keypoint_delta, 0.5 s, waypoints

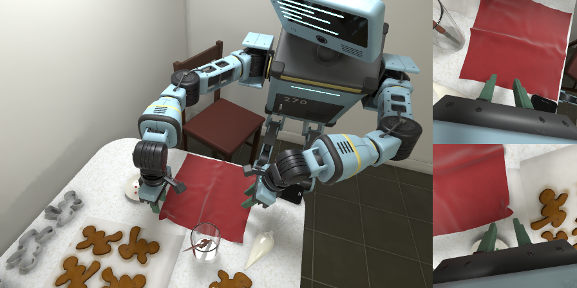R -152 669 408, -2 100 -5, -27 -5 -96, 36. L 118 653 421, -43 90 12, 27 0 96, 36. Camera 722, 2 70 71, 100 -4 0

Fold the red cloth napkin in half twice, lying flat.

R510504492466499504532501496 L498506510507502498506502499
